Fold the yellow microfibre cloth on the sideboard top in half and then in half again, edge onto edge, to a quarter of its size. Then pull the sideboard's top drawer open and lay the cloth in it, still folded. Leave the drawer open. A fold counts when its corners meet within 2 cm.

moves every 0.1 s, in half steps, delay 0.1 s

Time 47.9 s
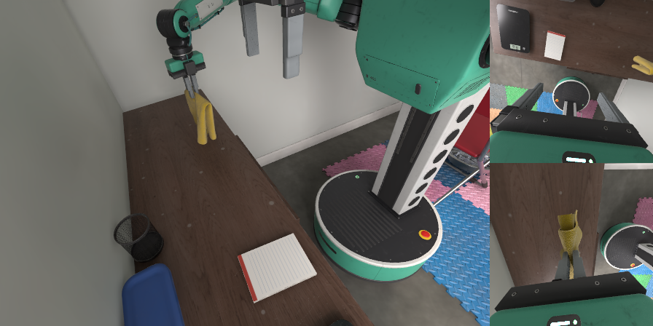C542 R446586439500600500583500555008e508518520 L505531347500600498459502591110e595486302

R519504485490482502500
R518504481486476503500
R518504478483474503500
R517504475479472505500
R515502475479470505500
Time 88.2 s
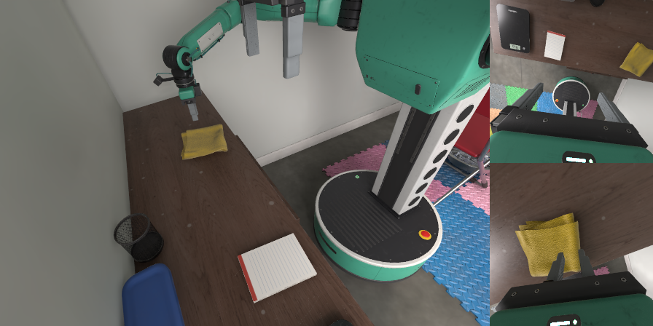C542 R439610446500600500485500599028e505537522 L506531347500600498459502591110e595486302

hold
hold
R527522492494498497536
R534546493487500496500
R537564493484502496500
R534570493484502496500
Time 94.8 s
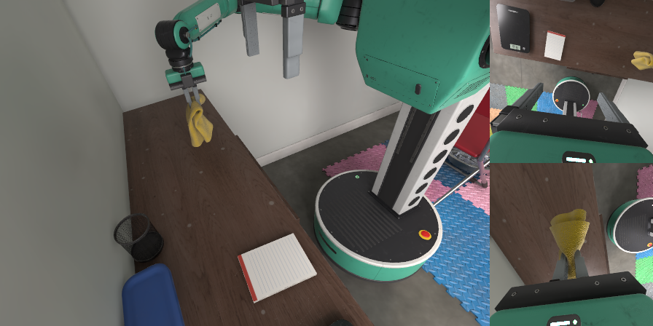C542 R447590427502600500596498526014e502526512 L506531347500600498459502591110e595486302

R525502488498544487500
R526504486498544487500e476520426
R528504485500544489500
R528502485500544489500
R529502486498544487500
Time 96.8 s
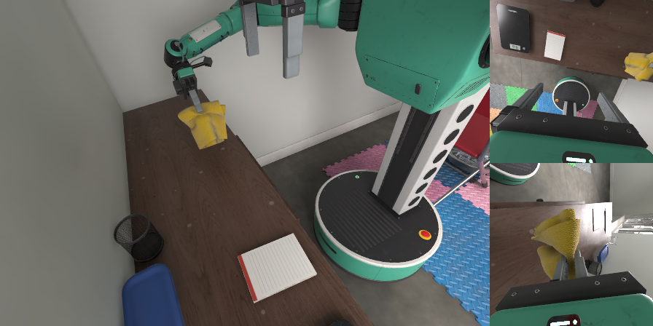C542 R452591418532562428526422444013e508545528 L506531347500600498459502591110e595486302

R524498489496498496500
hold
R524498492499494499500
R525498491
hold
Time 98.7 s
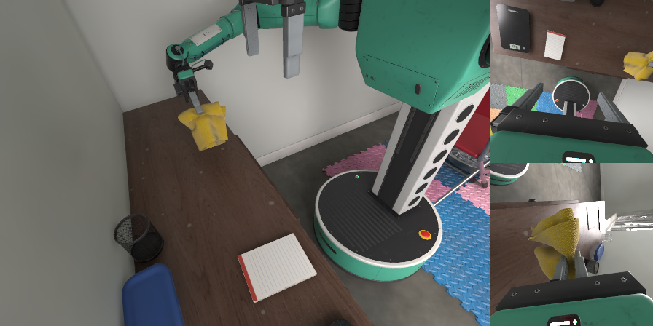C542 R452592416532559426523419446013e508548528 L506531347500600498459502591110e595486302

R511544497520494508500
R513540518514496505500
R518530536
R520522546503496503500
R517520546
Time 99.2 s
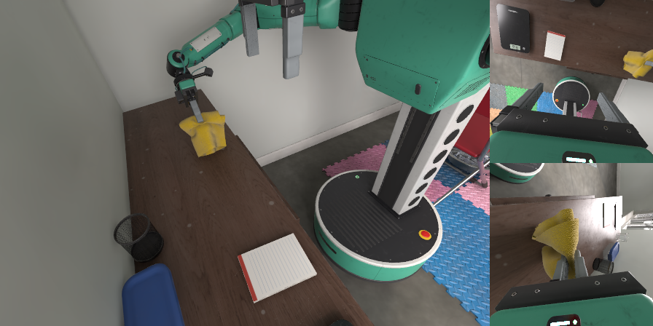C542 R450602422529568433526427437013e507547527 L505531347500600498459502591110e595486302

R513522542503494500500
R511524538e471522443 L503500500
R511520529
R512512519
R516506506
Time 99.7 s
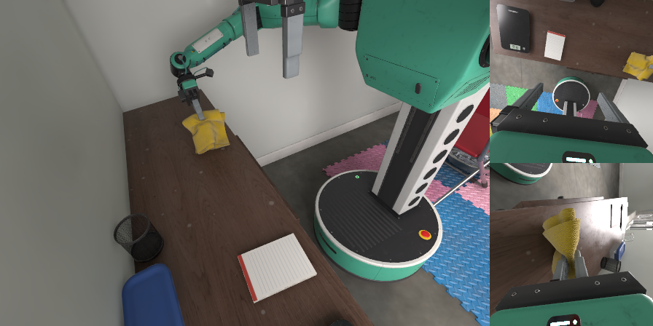C542 R447607434529569433527427437013e511549533 L505531347500600498459502591110e595485302

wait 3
R522500491
hold
R522500491
R524500489
hold
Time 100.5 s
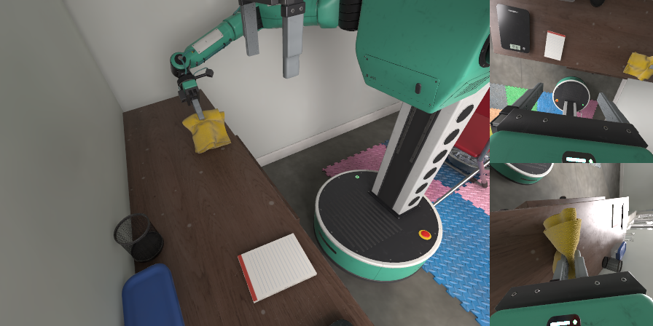C542 R447608436529569433527427437013e511549534 L505531347500600498459502591110e595486302

hold
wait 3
R517508502
R510518515
R507528525
R503532530
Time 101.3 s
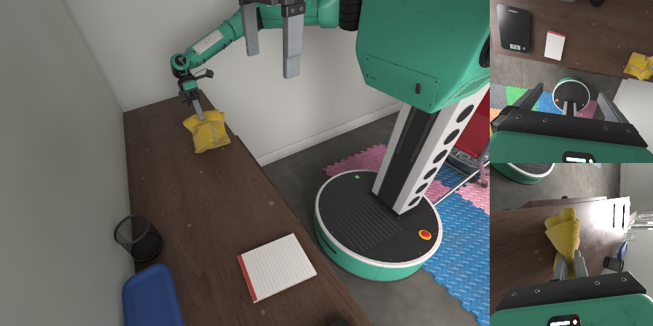C542 R446610438529569433527427437013e511550534 L506531347500600498459502591110e595486302

R503538530504494501500
R504542525506492503500
R505546521509492502500
R508546518510492504500
R513538509510492504500
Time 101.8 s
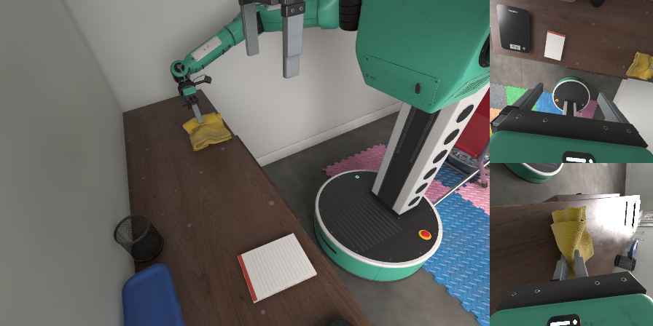C542 R441621449528571436528430434013e511554533 L505531347500600498459502591110e595486302

R517528502509492502500
R524516492506492503500
hold
hold
hold
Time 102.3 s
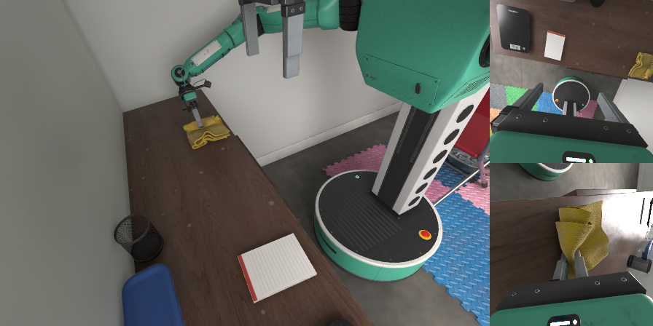C542 R438628454526576440530435430013e511555533 L505531347500600498459502591110e595486302

R530498476499492499518
R532498478
R528496485506492503500
R522494493514492505500
R518492501520492508497
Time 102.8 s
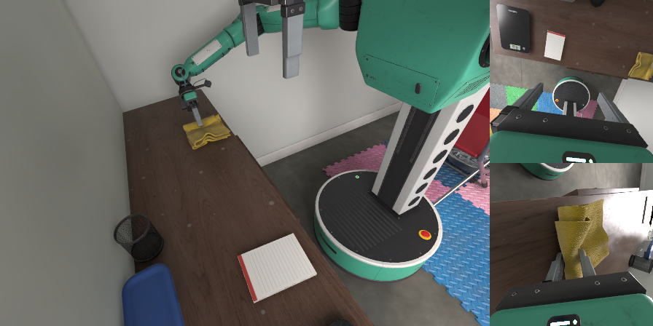C542 R438628455525577441530436429031e511554533 L505531347500600498459502591110e595486302

R516492506523490510500
R513492512529492513500e459486427
R510492515533492514500e455488423
R508488512533492514500e454492420
R509484511532494513500e457490422
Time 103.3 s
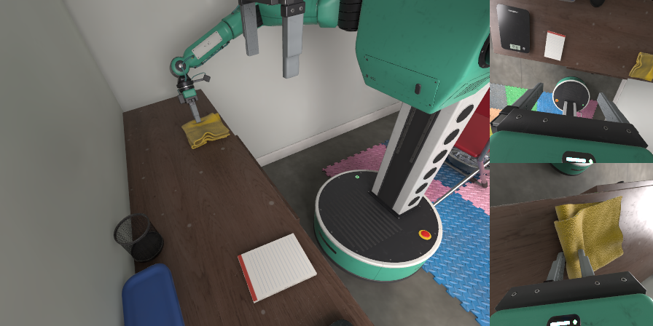C542 R435626462516591462536459416028e511547534 L505531347500600498459502591110e595486302

R514468505530494512503
R517454499530492512500
R519452488523482510500
R525460479514470508500
R527460473513458507500
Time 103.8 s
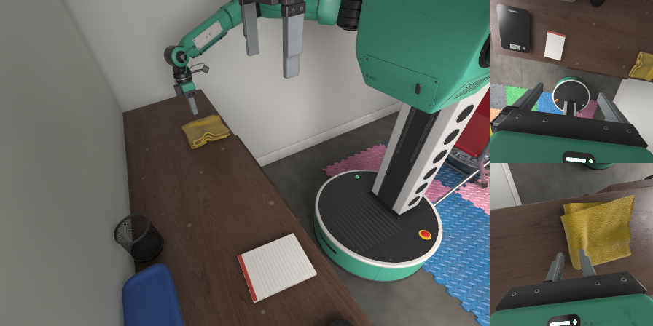C542 R433616466505599489545488411031e511537533 L506531347500600498459502591110e595486302

R529456472514450508500
R530462468513446507500
R531478466507444504500
R533492465504442501500
R533500468501444499500
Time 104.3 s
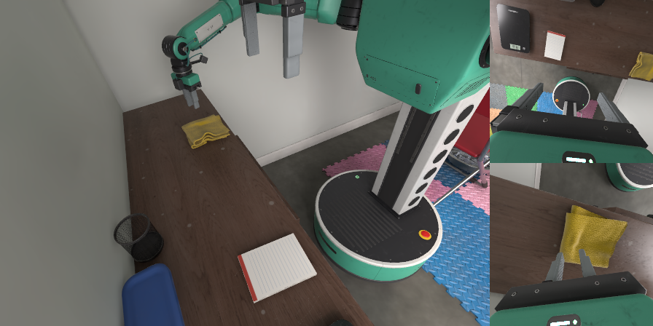C542 R436607460501600499578499438031e510533530 L506531347500600498459502591110e595486302

R533502468501444499500e460514422
R533504468501444499500e459510418
R531502466500444500500
R531500466499444499500
R531502469501444499500
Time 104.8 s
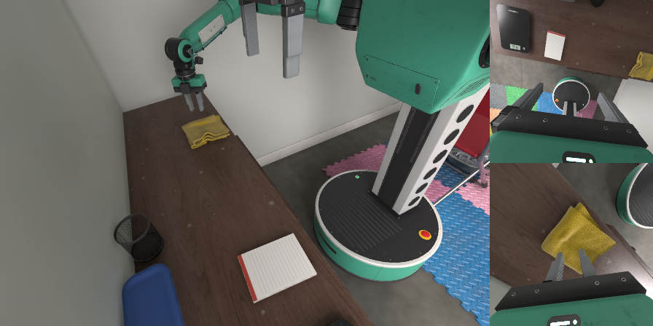C542 R441607453501600500598499483031e508532528 L506531347500600498459502591110e595486302

R531502469501444499500
R531502469501444499500
R531502469500446500500
R526502475500456500500
R522500482501468499500
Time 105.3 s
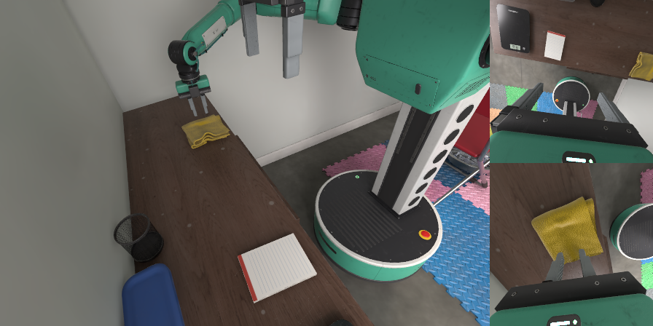C542 R445607446501600500595499530031e507533525 L505531347500600498459502591110e595486302

R518500489501482499500
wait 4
R511500497
hold
hold
R512516490500496500531
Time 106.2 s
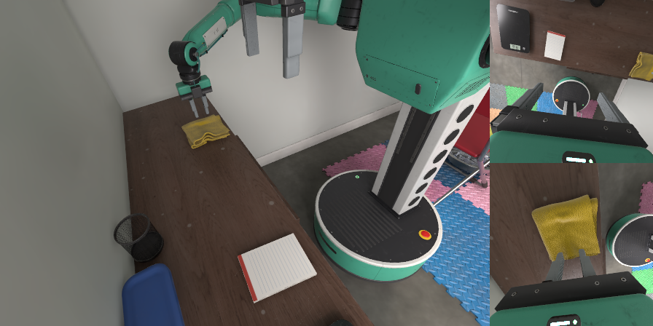C542 R446607444501600500592499539031e506533524 L505531347500600498459502591110e595486302

R512534481
R513550474e460532408
R513554474
R512556478
R513556482
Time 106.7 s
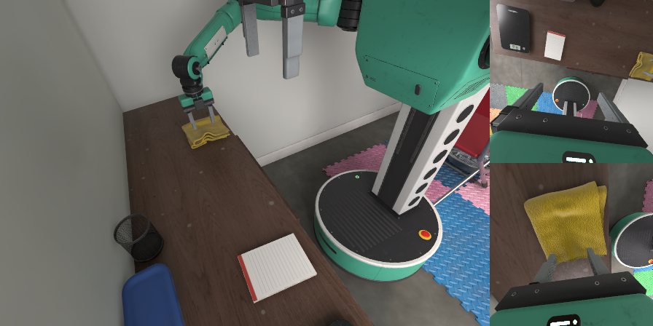C542 R446616440501600500592499540062e504535520 L505532347500600498459502591110e595486302

R514546488
R514530494
R514516497
hold
hold
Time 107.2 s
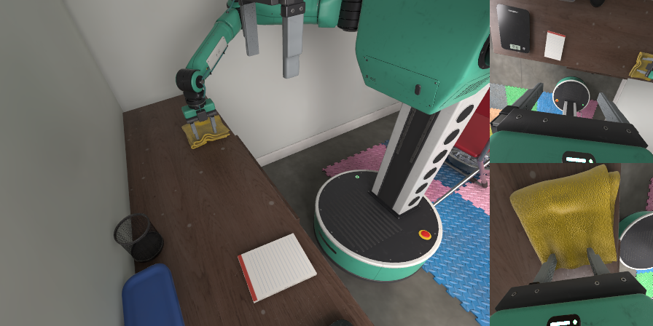C542 R446627438501600500592499540062e502540517 L505531347500600498459502591110e595486302

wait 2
R514504497
R514506497
R515506495
R515506495
hold
R514502497
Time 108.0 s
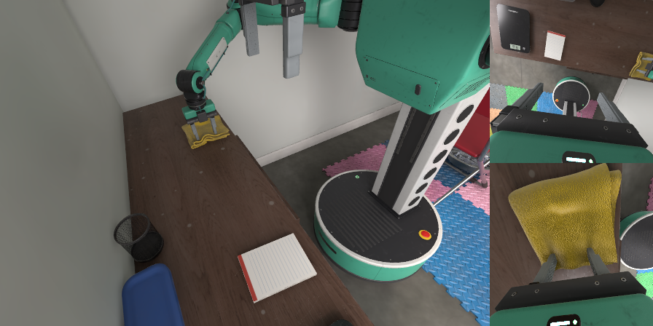C542 R446627438501600500592499540062e502540516 L506531347500600498459502591110e595486302

hold
hold
hold
R515504495
R515506495
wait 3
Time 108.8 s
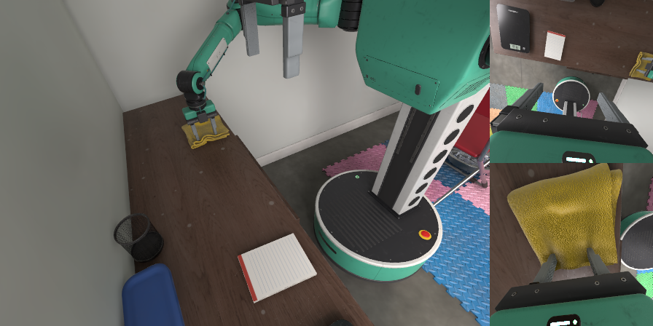C542 R446628438501600500592499540062e502540516 L506531347500600498459502591110e595486302

R514504497500496497523
hold
hold
R515504495
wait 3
R514480497501498501500
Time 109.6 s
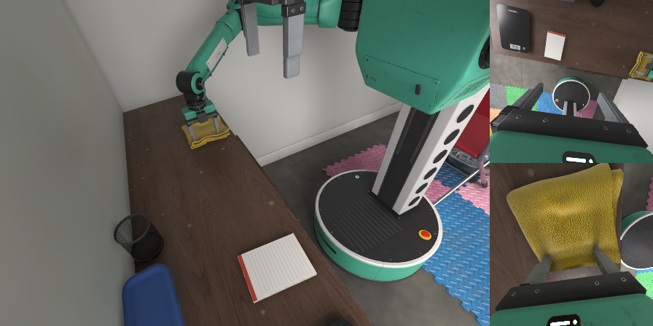C542 R446628438501600500592499540084e502541516 L506531347500600498459502591110e595486302

R515458498501500501500
R519450504501508501500
R522458509501520501500
R522470515500526500500
R523480519500530500500
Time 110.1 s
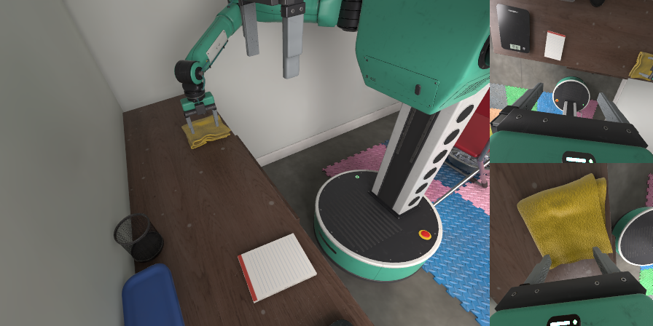C542 R447620439500600500594500534085e504537520 L505531347500600498459502591110e595486302

R523486519501532499500
R521486519501532499500e481508458
R522484518501532499500e481502458
R521482519500532500500
R519484520500532500500
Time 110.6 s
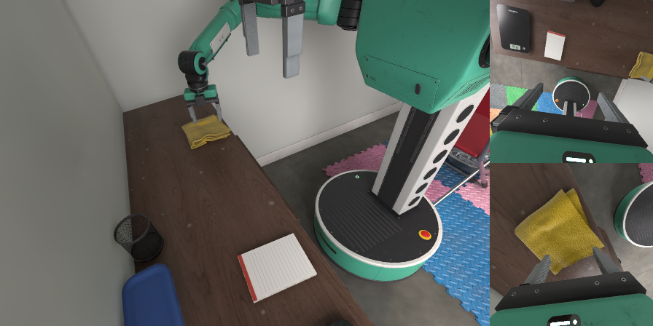C542 R450614445500600500600500501085e507534526 L505531347500600498459502591110e595486302

R516484521501532499500
R516484521501532499500
R518484519500532500500
R515488516500526500500
R512490514500518500500
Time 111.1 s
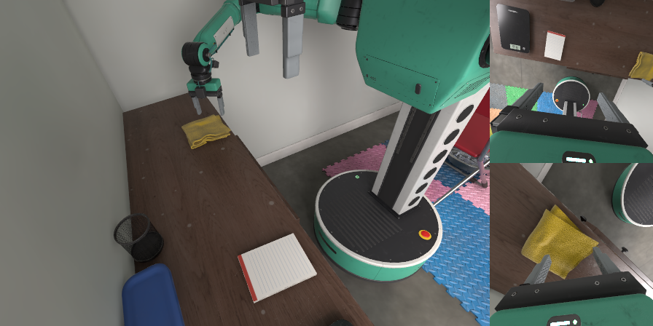C542 R454610450500600500596500471085e511533532 L505531347500600498459502591110e594486302

R506494508501510499500
hold
hold
R504500501501500501500
hold
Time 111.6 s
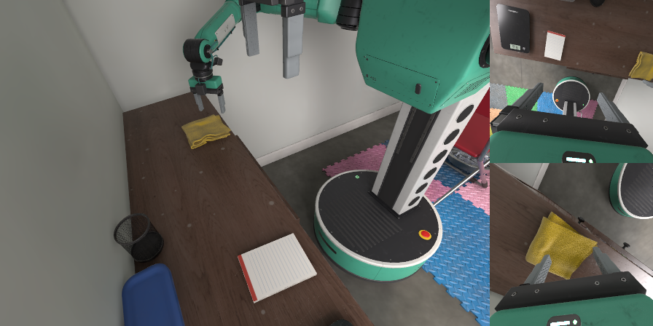C542 R455609451500600500593500463085e511533533 L505532347500600498459502591110e594486302

hold
R508506497500514500460
R515514492500530500460
R519518488501540499460
R522520485501546499463e461512431
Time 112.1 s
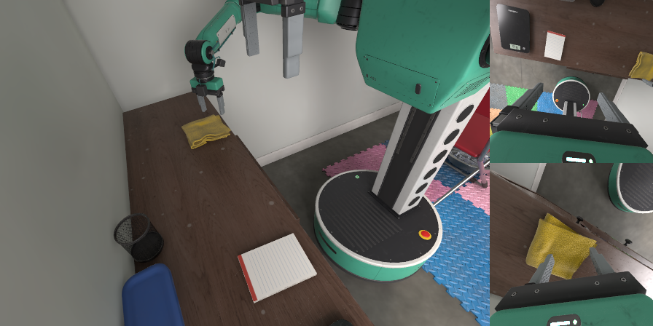C542 R456610450500600500588500453061e511533533 L506531347500600498459502591110e594486302

R523522484500548500500e462510432
R523522484500548500500
R524522486500548500500
R524526486500548500500
R519536488500542500500
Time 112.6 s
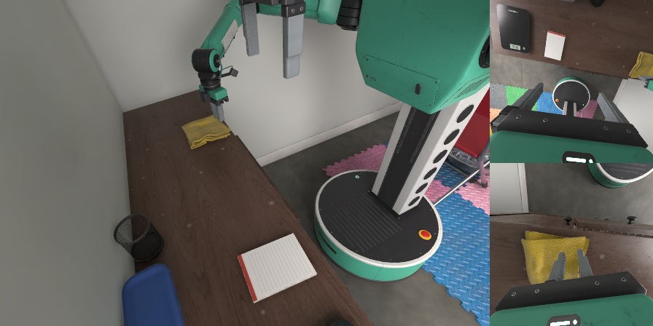C542 R461616446500600500560500420024e510533530 L506531347500600498459502591110e594486302

R517546491500532500500
R510546495500518500500
R506536500
R504520501
hold
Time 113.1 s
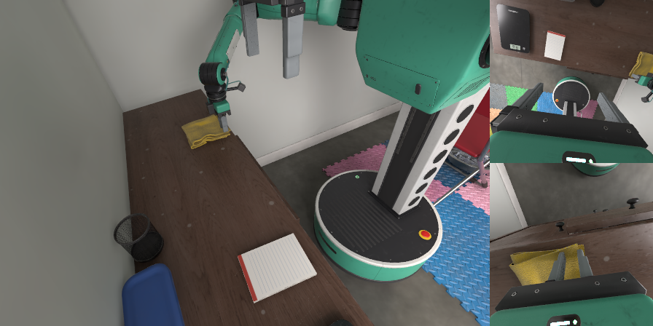C542 R464626443500600500539500408024e508537528 L505531347500600498459502591110e594486302

R503500503
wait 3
R503502503
R503504503
hold
R503504503
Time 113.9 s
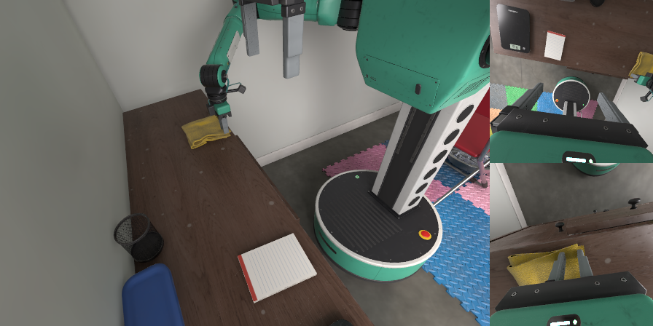C542 R464627443500600500539500408024e508538528 L506531347500600498459502591110e595486302

R504504501
hold
R503502503
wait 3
R503504503
hold
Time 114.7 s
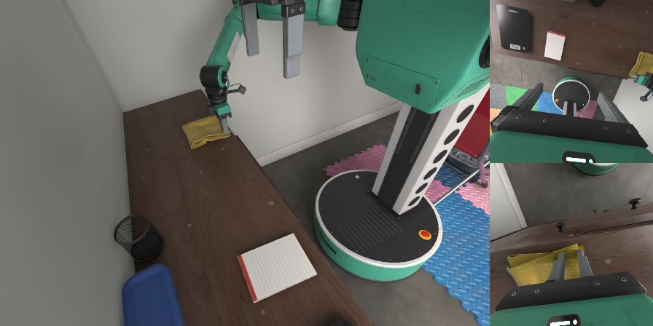C542 R464628443500600500539500408024e508538527 L506531347500600498459502591110e594486302

hold
hold
hold
hold
R503504503
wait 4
R504504501503500500490
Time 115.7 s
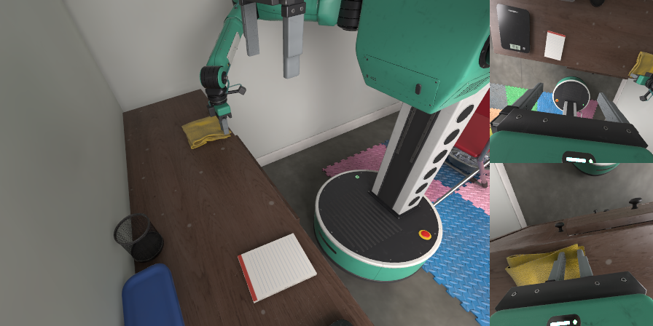C542 R464628443500600500539500408024e508538527 L506531347500600498459502591110e594486302

R504504501503500500490
R501504501500500500493
R503502503500500500493
R503502503
R503504503501500499495
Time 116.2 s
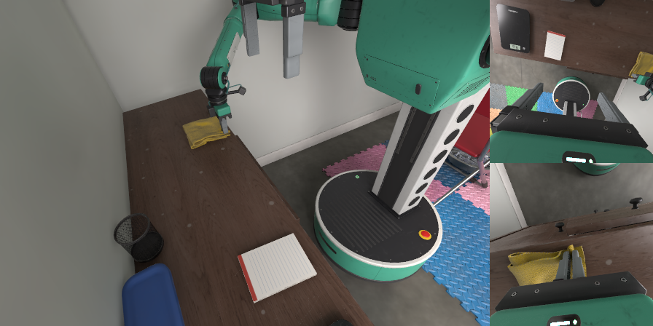C542 R464629443500600500540500408006e507538527 L506531347500600498459502591110e594486302

hold
hold
hold
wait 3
R501488499
R500470494500500503500
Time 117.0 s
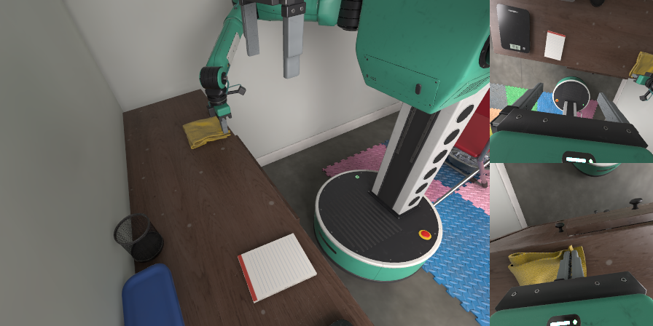C542 R464629443501600501540500408003e507538527 L506531347500600498459502591110e594486302

R498456490
R499458486
R503486479
R506518479
R507532487
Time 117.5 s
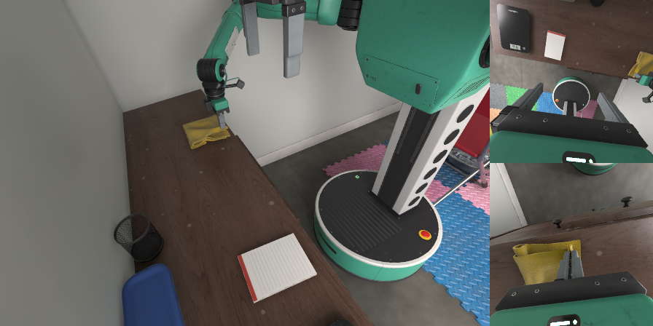C542 R464622439499600500540500408003e507536526 L506531347500600498459502591110e594486302

R504532498500500500500
R504518504
R503506506
hold
hold
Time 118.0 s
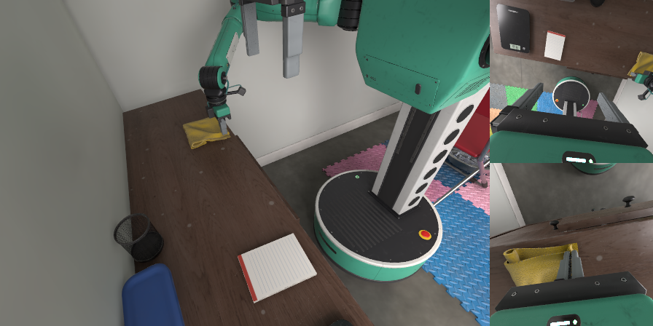C542 R464627438499600500540500408003e506538524 L506531347500600498459502591110e594486302

hold
hold
R503502503
hold
R503502503
hold
hold
R503502503500500500525
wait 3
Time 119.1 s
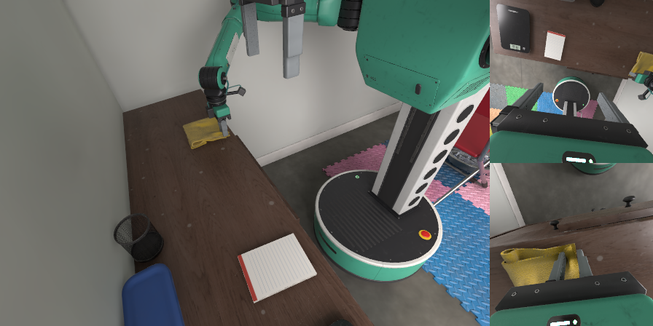C542 R464627438500600500540500408028e506538524 L506531347500600498459502591110e594486302

R503500500
R504498498
R507496495
R508492494
R505480494
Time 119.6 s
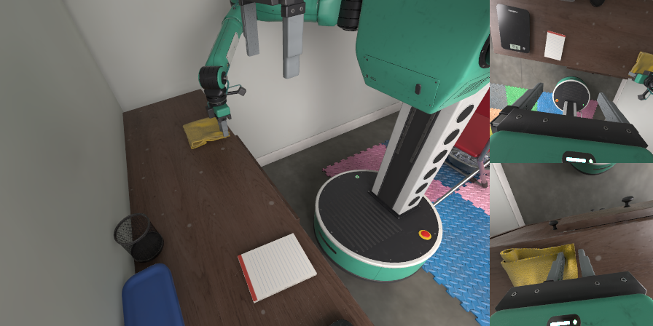C542 R464626438500600500540500408028e506538524 L506531347500600498459502591110e594486302

R504460496
R495456506501494501500
R480466519501482501500e480500454
R464478530501474499500e478506453
R455480534501468499500
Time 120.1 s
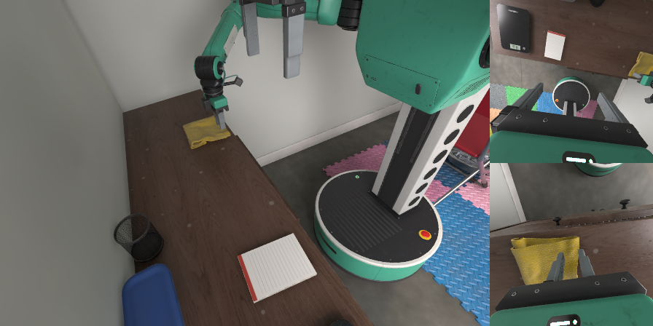C542 R461618439499600500548500412028e506535525 L506531347500600498459502591110e595486302

R453478536501466501500
R456478536501464501500
R457478534501464499500
R457478534501464499500
R464480530501468501500
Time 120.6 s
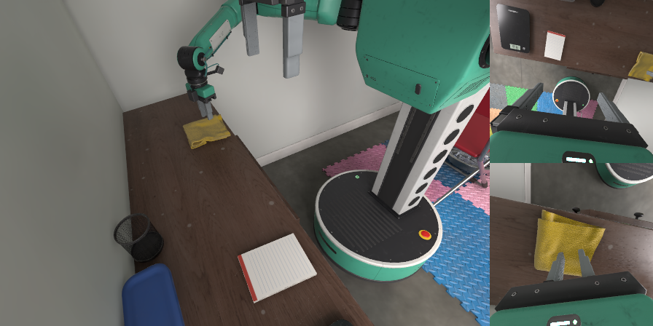C542 R450613447500600500570500429028e508534528 L506531347500600498459502591110e595486302

R474484522501474501500
R488490513500482500500
hold
hold
hold
